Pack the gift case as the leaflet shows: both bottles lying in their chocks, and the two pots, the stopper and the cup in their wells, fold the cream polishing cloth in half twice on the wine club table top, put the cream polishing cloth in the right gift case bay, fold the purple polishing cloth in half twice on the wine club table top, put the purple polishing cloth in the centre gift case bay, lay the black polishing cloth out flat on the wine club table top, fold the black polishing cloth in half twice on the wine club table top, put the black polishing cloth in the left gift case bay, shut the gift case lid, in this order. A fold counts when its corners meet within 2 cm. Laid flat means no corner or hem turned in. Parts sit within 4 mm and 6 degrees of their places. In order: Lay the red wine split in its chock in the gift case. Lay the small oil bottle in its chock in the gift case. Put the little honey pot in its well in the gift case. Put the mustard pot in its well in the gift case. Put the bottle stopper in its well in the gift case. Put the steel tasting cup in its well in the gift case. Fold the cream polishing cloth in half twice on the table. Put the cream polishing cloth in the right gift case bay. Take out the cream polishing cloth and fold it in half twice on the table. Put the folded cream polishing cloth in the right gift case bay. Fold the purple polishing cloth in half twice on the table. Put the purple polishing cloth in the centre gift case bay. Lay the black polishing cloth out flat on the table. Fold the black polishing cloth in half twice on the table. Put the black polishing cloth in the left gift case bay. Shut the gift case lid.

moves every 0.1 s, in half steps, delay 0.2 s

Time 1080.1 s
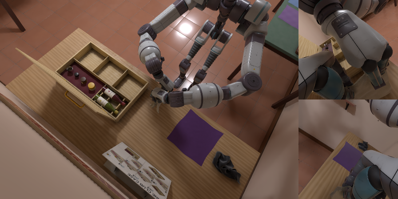C566 R551800398500600500579500439000t519544654i530561654m506561654e517790512 L537798380500600501579500438000t522456654i529437655m506436655e663742385

hold
hold
hold
hold
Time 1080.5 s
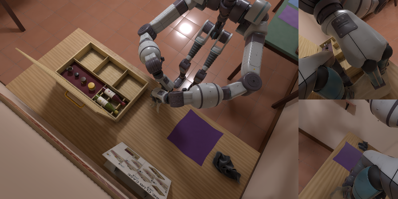C566 R551800398500600500579500439000t519544654i530561654m506561654e517790512 L537798380500600501579500438000t522456654i529437655m506436655e663742385

hold
hold
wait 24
R489494505 L489494505
R475488510 L478490511
